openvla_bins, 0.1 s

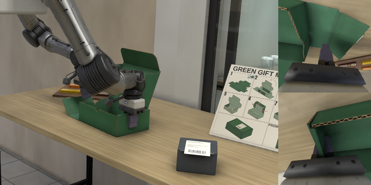R -31 119 1582, -4 97 24, -67 -20 72, 8. L -229 11 1798, 8 94 34, -67 -20 72, 0. Base. Camera 532, 4 -97 -24

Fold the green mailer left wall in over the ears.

128 128 128 128 128 128 1 127 128 128 128 128 128 1 128 128 128
